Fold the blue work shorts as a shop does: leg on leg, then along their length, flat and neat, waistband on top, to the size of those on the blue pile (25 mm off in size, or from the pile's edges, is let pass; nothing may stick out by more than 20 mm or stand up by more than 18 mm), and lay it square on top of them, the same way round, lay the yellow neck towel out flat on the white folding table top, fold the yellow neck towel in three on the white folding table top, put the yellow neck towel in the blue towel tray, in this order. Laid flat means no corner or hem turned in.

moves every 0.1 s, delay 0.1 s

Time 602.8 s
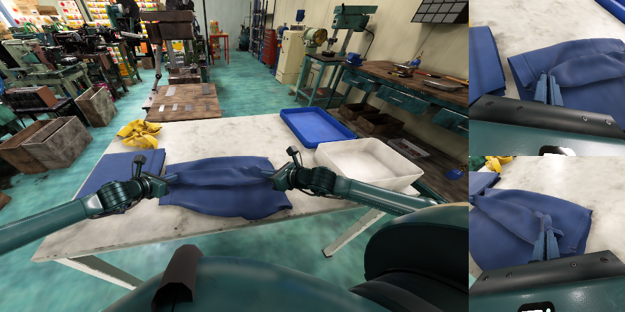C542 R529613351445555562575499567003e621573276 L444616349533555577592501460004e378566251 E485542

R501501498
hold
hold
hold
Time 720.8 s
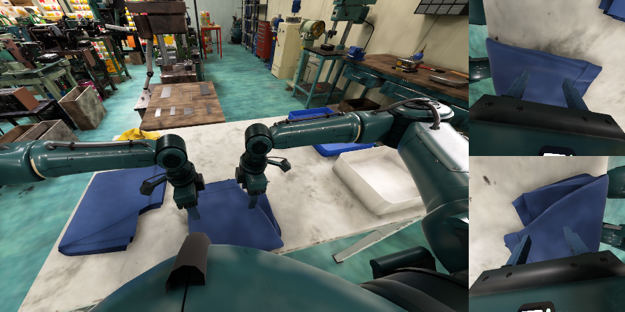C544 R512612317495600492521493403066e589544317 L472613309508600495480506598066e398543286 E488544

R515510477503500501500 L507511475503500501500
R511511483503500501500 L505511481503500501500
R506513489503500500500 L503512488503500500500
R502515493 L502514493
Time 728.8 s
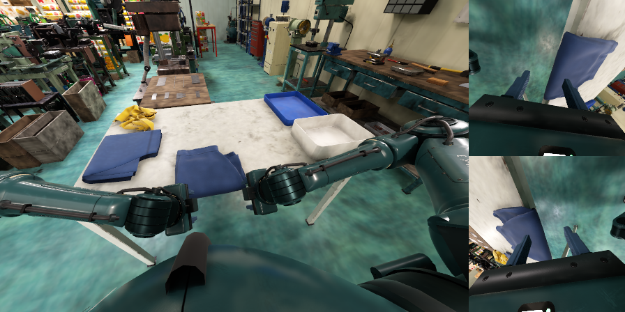C544 R510612321471584546519552417066e598550312 L468612312506583555482447583068e392547280 E488544

R493506507517499505500 L493506507517501503500
R493506507516499505500 L494507507517500503500e503515500
R494506507516499504497 L494507507517500503500
R494507507517499504500e493518498 L494507506517500503500
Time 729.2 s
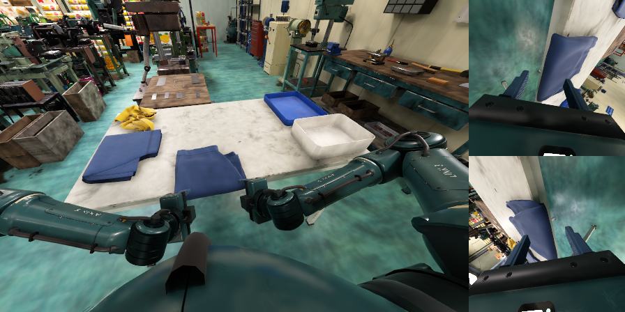C544 R507614324465568564516572432071e596559311 L465614315504568573486428567070e392553279 E488544

R494508506517499504500 L494508506516500503500
R494508505516500504500 L495508506516500503500e503524494
R495509505516500504500 L495509506516500504500e501530489
R494510506517500504500 L494510506517500504500e501532486
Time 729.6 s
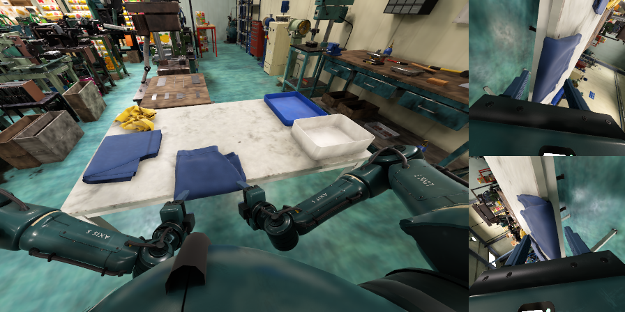C544 R505618326461549578512586451068e592567310 L462618318501549587489413549070e393562278 E488544

R494510506517500504505 L495511506517500504500e502530485
R495511505517500504503 L496511505517500504504e503528485
R496510504517500504500 L496510504517500504500e504527484
R496509503516500504500 L496509504516500503500e504525484
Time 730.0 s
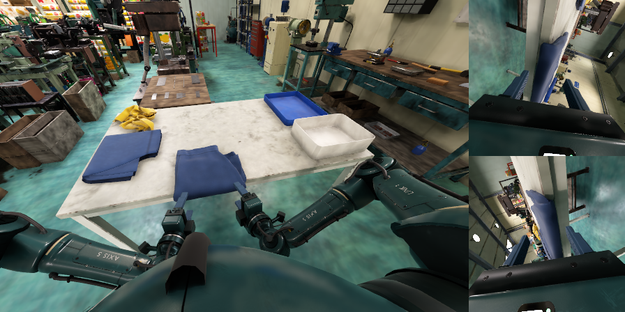C544 R502622329459527587506596473072e587576309 L460622320498526596495404526073e394574272 E488544

R496507503516500504500 L497508503516500503500e505524484
R497506503515500503500 L497506503516500504500e506521486
R499504501510500502500e495512494 L498503501510501503500
L499501500504501501503
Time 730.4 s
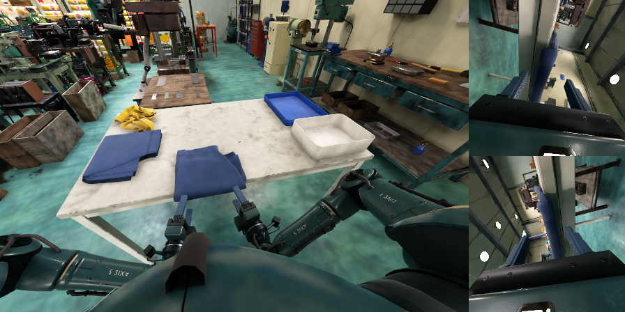C544 R501626330458504591501600496071e582583307 L459625321498503600500400503074e397584266 E488544

L500500500500500500500
L500500500500500500495
hold
hold
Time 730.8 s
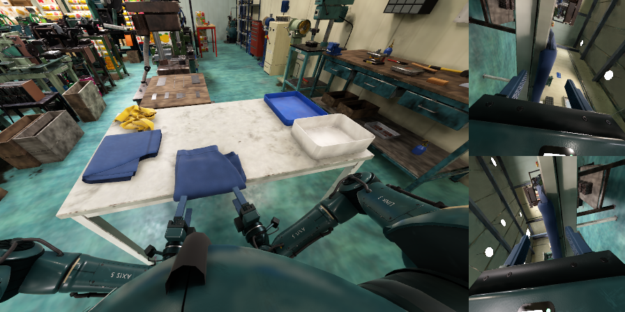C544 R501626330458500591500600500071e582584305 L459625321498500600501400500074e397585265 E488544

hold
hold
hold
L500500501
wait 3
